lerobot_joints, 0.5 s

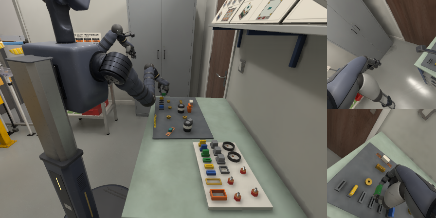R joints 43 2 -25 76 -20 -110 76, 630 -197 97, 0 -1 -100, 40 -92 1, 14, tips 15 25 124, 15 64 125, 7 45 63, -10 42 56, -22 42 51. L joints 72 10 -39 90 30 -111 41, 616 71 340, 0 0 -100, -100 0 0, 96, tips 15 12 123, 21 -106 124, 4 -106 125, -13 -107 122, -28 -104 102. Torso joints 789. Base. Camera -479 -664 572, 82 35 -45, 39 -92 0
{"right_j1.pos": 43.2, "right_j2.pos": 2.1, "right_j3.pos": -25.1, "right_j4.pos": 75.6, "right_j5.pos": -20.2, "right_j6.pos": -110.4, "right_j7.pos": 76.5, "right_grip.pos": 15, "right_thumb_x.pos": 15.0, "right_thumb_y.pos": 25.4, "right_thumb_z.pos": 124.1, "right_index_x.pos": 15.3, "right_index_y.pos": 63.9, "right_index_z.pos": 125.4, "right_middle_x.pos": 6.8, "right_middle_y.pos": 45.3, "right_middle_z.pos": 62.7, "right_ring_x.pos": -9.7, "right_ring_y.pos": 42.4, "right_ring_z.pos": 56.0, "right_little_x.pos": -22.0, "right_little_y.pos": 42.0, "right_little_z.pos": 50.6, "left_j1.pos": 71.7, "left_j2.pos": 10.5, "left_j3.pos": -38.8, "left_j4.pos": 90.5, "left_j5.pos": 30.5, "left_j6.pos": -110.9, "left_j7.pos": 41.4, "left_grip.pos": 100, "left_thumb_x.pos": 15.0, "left_thumb_y.pos": 12.0, "left_thumb_z.pos": 123.1, "left_index_x.pos": 21.1, "left_index_y.pos": -105.6, "left_index_z.pos": 124.2, "left_middle_x.pos": 4.0, "left_middle_y.pos": -106.2, "left_middle_z.pos": 125.3, "left_ring_x.pos": -12.6, "left_ring_y.pos": -106.9, "left_ring_z.pos": 121.5, "left_little_x.pos": -28.1, "left_little_y.pos": -104.4, "left_little_z.pos": 102.2, "t1.pos": 789.2, "forward.pos": 0.0, "left.pos": 0.0, "turn_left.pos": 0.0}

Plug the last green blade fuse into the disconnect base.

{"right_j1.pos": 36.7, "right_j2.pos": 15.1, "right_j3.pos": -18.0, "right_j4.pos": 88.1, "right_j5.pos": -13.8, "right_j6.pos": -110.2, "right_j7.pos": 69.1, "right_grip.pos": 0, "right_thumb_x.pos": 16.8, "right_thumb_y.pos": 43.3, "right_thumb_z.pos": 119.1, "right_index_x.pos": 17.7, "right_index_y.pos": 46.8, "right_index_z.pos": 120.3, "right_middle_x.pos": 6.8, "right_middle_y.pos": 45.4, "right_middle_z.pos": 62.7, "right_ring_x.pos": -9.8, "right_ring_y.pos": 42.1, "right_ring_z.pos": 56.0, "right_little_x.pos": -21.4, "right_little_y.pos": 41.2, "right_little_z.pos": 51.3, "left_j1.pos": 71.7, "left_j2.pos": 10.5, "left_j3.pos": -38.8, "left_j4.pos": 90.6, "left_j5.pos": 30.5, "left_j6.pos": -110.9, "left_j7.pos": 41.4, "left_grip.pos": 100, "left_thumb_x.pos": 15.0, "left_thumb_y.pos": 12.0, "left_thumb_z.pos": 123.1, "left_index_x.pos": 21.1, "left_index_y.pos": -105.6, "left_index_z.pos": 124.2, "left_middle_x.pos": 3.9, "left_middle_y.pos": -106.2, "left_middle_z.pos": 125.3, "left_ring_x.pos": -12.6, "left_ring_y.pos": -106.9, "left_ring_z.pos": 121.5, "left_little_x.pos": -28.2, "left_little_y.pos": -104.4, "left_little_z.pos": 102.2, "t1.pos": 789.5, "forward.pos": 0.0, "left.pos": -0.1, "turn_left.pos": 0.0}
